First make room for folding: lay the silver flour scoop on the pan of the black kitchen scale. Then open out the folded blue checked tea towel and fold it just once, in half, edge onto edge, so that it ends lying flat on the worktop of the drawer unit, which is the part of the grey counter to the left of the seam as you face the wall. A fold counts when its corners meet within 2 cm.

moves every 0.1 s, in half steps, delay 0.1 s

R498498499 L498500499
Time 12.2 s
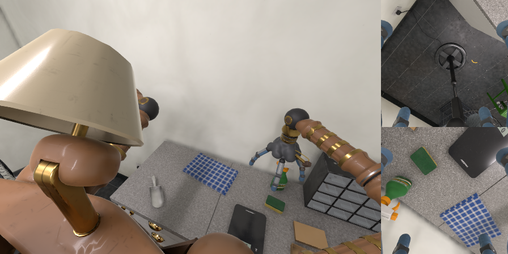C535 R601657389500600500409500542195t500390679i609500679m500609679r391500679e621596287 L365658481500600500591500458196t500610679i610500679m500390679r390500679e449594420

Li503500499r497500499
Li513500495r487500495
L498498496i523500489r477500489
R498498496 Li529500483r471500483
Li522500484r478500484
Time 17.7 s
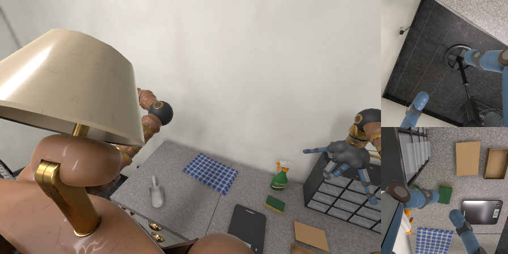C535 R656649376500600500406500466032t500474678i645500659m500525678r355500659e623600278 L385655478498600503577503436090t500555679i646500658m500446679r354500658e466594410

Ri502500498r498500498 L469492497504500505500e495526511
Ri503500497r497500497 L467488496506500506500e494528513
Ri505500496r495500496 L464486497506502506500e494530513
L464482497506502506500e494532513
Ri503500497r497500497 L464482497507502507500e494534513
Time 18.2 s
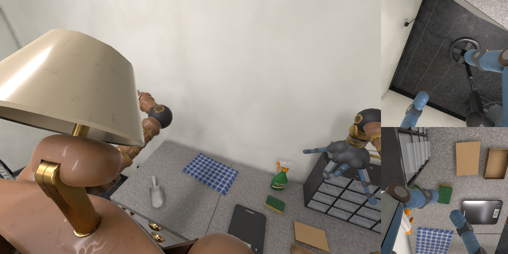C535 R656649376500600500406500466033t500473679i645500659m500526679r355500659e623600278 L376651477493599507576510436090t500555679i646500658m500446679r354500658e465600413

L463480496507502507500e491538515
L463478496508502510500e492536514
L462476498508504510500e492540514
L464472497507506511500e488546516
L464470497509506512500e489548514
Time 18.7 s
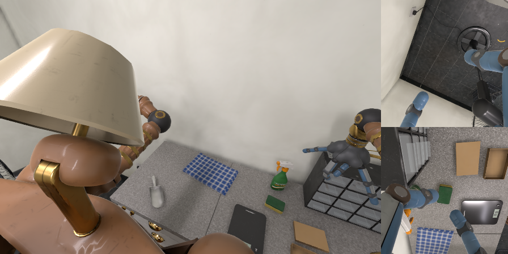C535 R656649376500600500406500466033t500473679i646500657m500526679r354500657e623600278 L367645477485598515573521435090t500555679i646500658m500446679r354500658e462609417

L466470498510508513500e491544511
L469468497509510515500e488546512
L473466498508510517500e485552512
Re500502512 L478464498508510517500e483556513
Re500502512 L481462500507514519500e481558512
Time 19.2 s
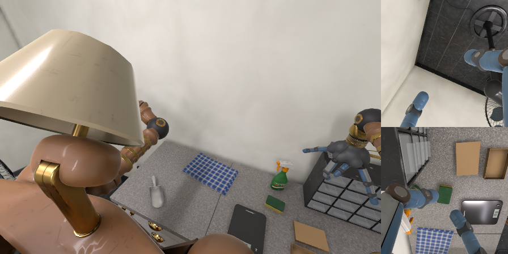C535 R656649376500600500406500466033t500473679i646500657m500526679r353500657e623600278 L359636477473593525562537431090t500555679i646500658m500446679r354500658e459621420

L486462501506516520500e483558508
L492464502506518520500e481560507
L498464503505520522500e480558506
L503464507504520524500e482562503
L512466507504522524500e475564503
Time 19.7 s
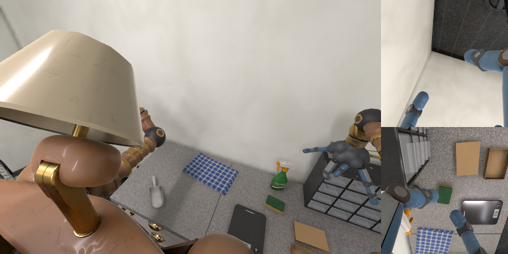C535 R656649376500600500406500466033t500473679i646500657m500526679r353500657e623601278 L357625478459584536541551425090t500555679i646500658m500446679r354500658e453636423

L516470508503526525500e474568500
L524476510501528529500e476568497
L530478512499528528500e475570494
L537482513499528528500e468568495
L538484511502526527500e462568493
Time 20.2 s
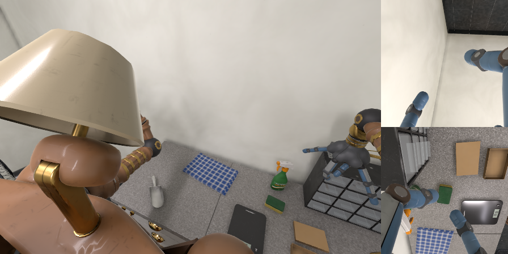C535 R656649376500600500406500466033t500473679i646500657m500526679r353500657e623600278 L365617482449572548506558419090t500555679i646500658m500446679r354500658e446654423

L536488510503524525500e456572492
L531488510507520523500e446566493
L524492510513514517500e439562493
L516492508517508510500e431556493
L510494506520506505500e427550493
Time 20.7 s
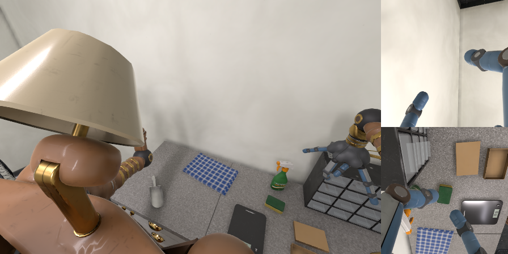C535 R656649376500600500406500466033t500473679i646500657m500526679r353500657e623600278 L374613486444556561479562424090t500555679i646500658m500446679r354500658e432671421

L507498504521504501500e425544492
L505502503519504500500e426540490
L507502504519508500500e430538488
L514504504516512501500e429536485
L522506502512516503500e431532483
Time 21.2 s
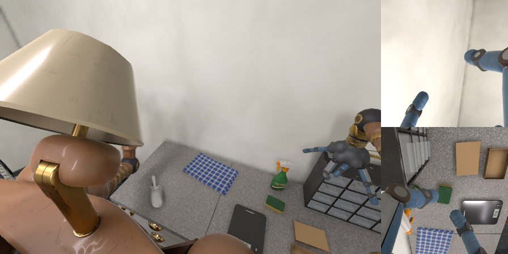C535 R656649376500600500406500466033t500473679i646500657m500526679r353500657e623600278 L379613488446543572473573437090t500555679i646500658m500446679r354500658e412683419

L529510502509520508500e433530480
L539514501504528512500e434528478
L552516499500536519500e436524477
L564518495496540526500e438522478
L575526489493544531500e439520477
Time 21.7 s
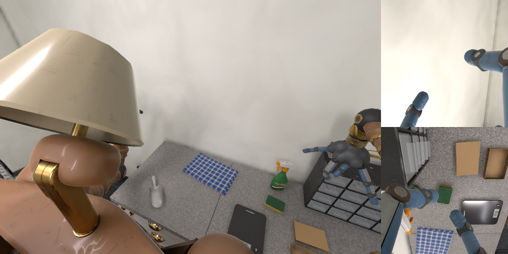C535 R656649376500600500406500466033t500473679i646500657m500526679r353500657e623600278 L392617489460534585449569449090t500555679i646500658m500446679r354500658e394691413

L580534484491548534500e440518475
L586546475487552537500e442516472
L593558468485554536500e445514471
L600566460485554533500e448512473
L608576454481554531500e456506480
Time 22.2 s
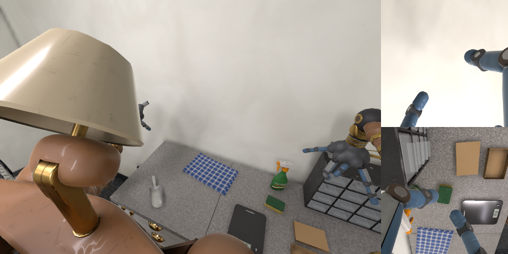C535 R656649376500600500406500466033t500473679i646500657m500526679r353500657e623600279 L418630483490535593412540475090t500555679i646500658m500446679r354500658e378696406

L616584449477552526500e467498489
R498498499 L623592444474550519500e477488500
L626596439470546514500e483478513
L623602433466540514500e494468525
L615606427461532514500e503460533
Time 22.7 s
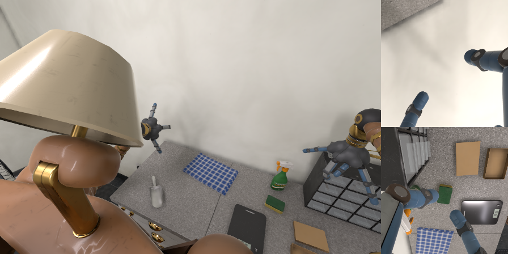C535 R656649376500600500406500466033t500473679i646500657m500526679r353500657e623601279 L453656467520556581402518511090t500555679i646500658m500446679r354500658e370695404

L603608425459526513500e513456536
L584608420460518515500e516452538
L564608419460512520500e517448541
L542604420463508522500e518446539
L520594425465504523500e516446535
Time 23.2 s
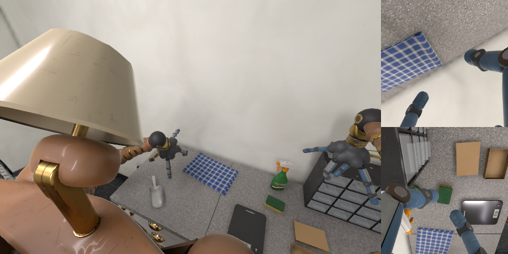C535 R656649376500600500406500466033t500473679i646500657m500526679r353500657e623600279 L477688444519583552403508523090t500555679i646500658m500446679r354500658e373683414

L500580434469498521500e509444531
L486562447473494517500e499442528
L476544459477492514500e493446524
L470530468480490509500e486444519
L466520475484488507500e479442515
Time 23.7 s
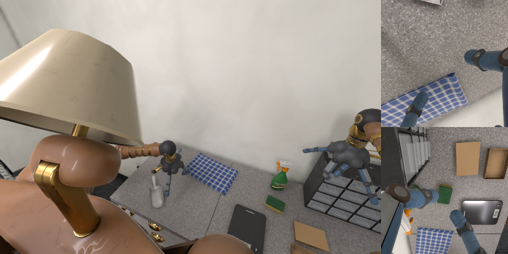C535 R656649376500600500406500466033t500473679i646500657m500526679r353500657e623600279 L474708428502595531402496519090t500555679i646500658m500446679r354500658e374669421

L465510481486486503500e474442512
L466502484486486501500e470444507
L466498486487486499500e467448503
L465494488489486498500e467448501
L468492487490486496500e466452498
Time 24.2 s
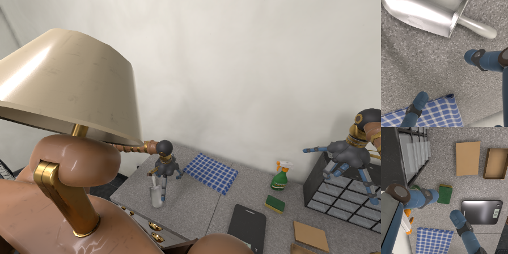C535 R656649376500600500406500466033t500473679i646500657m500526679r353500657e623600279 L465710423497598520400496507090t500555679i646500658m500446679r354500658e366654424

L468492487490486496500e465454495
L468492487490486496500e466456493
L471492487492486498500e471460494
L473492486492486498500e474462493
L473492486492486498500e476460493
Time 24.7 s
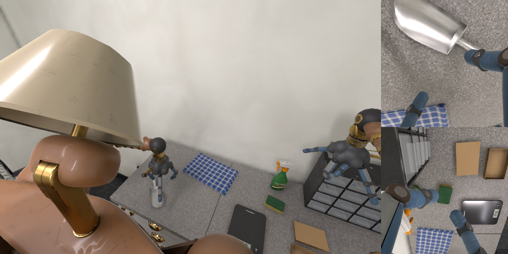C535 R656649376500600500406500466033t500473679i646500657m500526679r353500657e623600279 L458709419498599512400499493090t500555679i646500658m500446679r354500658e356642422

L475492487492488498500e475464492
L477492488492488498500e477468491
L478494486492488498500e480474490
L480496487495490497500e478478489
Re501508510 L481494488495490497500e484476492
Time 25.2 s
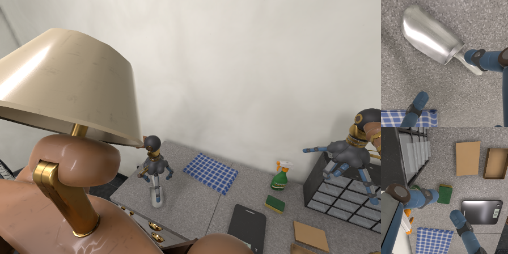C535 R656649376500600500406500466033t500473679i646500657m500526679r353500657e623600279 L452707415499600505402500481090t500555679i646500658m500446679r354500658e349632419

L483494490496492500500e487476494
L485496491496492500500e493484496
L487496490496492500500e493486496
L489496491496494500500e495484497
L490496494498496499500e495486497
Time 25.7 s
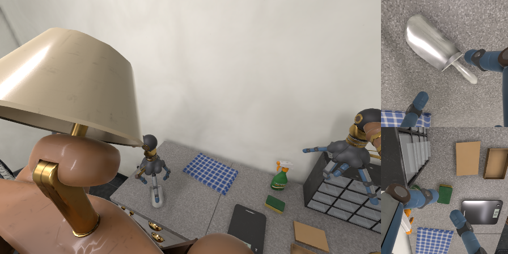C535 R656649376500600500406500466033t500473679i646500657m500526679r353500657e623601279 L448706412499600501404500473090t500555679i646500658m500446679r354500658e345626417

L491498495498496499500e495494497
L493498496e497500498
hold
hold
hold
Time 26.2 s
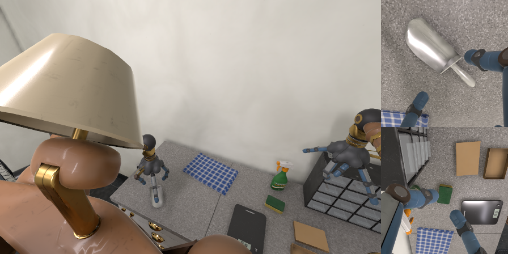C535 R656649376500600500406500466033t500473679i646500657m500526679r353500657e623602279 L447706412500600500404500471090t500555679i646500658m500446679r354500658e343624416

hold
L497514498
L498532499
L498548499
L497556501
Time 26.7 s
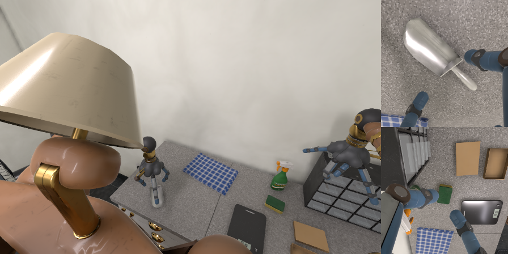C535 R656649376500600500406500466033t500473679i646500657m500526679r353500657e623602279 L447711412500600500404500471090t500555679i646500658m500446679r354500658e344626416

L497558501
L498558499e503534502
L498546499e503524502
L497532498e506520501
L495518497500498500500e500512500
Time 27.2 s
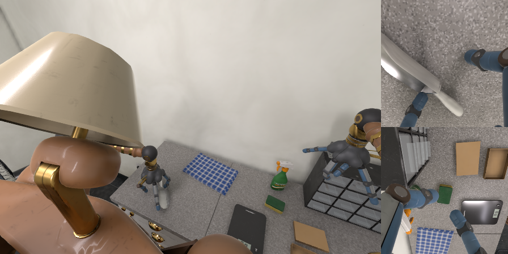C535 R656649376500600500406500466033t500473679i646500657m500526679r353500657e623601279 L447725412500600500404500471091t500555679i646500658m500444679r354500658e345635416

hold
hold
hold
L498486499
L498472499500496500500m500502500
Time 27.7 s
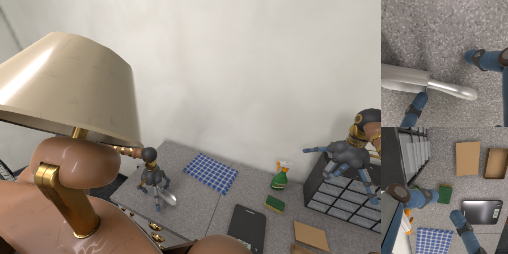C535 R656649376500600500406500466033t500473679i646500657m500526679r353500657e623601279 L447726412500600500404500470091t500555679i646500658m500445679r354500658e344637416

L502462497500490500500
L506462494500482500500m500500501
L512470491500476500500m500499500
L518484490500470500500
L522492488500468500500e527506517
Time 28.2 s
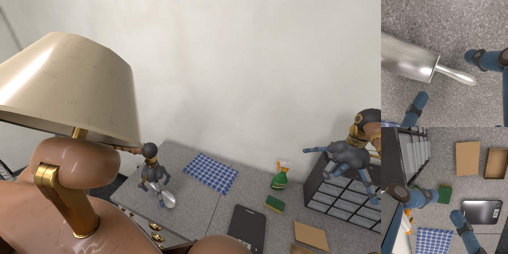C535 R656649376500600500406500466033t500473679i646500657m500526679r353500657e623601279 L449718410500600500410500456090t500555679i646500658m500445679r354500658e345634417

L521494485500468500500e532504517
L522494483500468500500
L524496484498470499500
L519498488498476499500
L512500491500484500500
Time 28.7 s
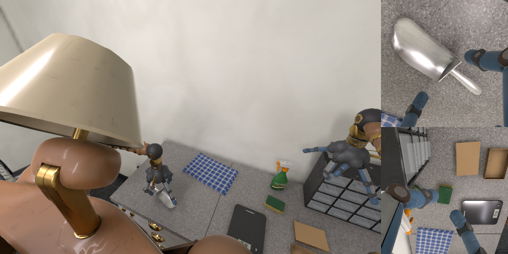C535 R656649376500600500406500466033t500473679i646500657m500526679r353500657e623602279 L456716407500600500428500431090t500555679i646500658m500445679r354500658e352636421

L504500493500492500500
hold
hold
hold
L497514501500498500500
L496530500
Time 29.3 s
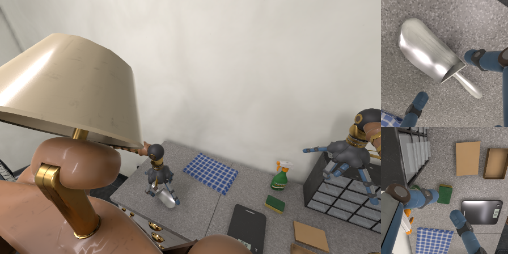C535 R656649376500600500406500466033t500473679i646500657m500526679r353500657e623602279 L457717406500600500432500427090t500555679i646500658m500445679r354500658e355637422

L496534500
L496532500
L497532498501498498500e501516498
L497530498
L497518498
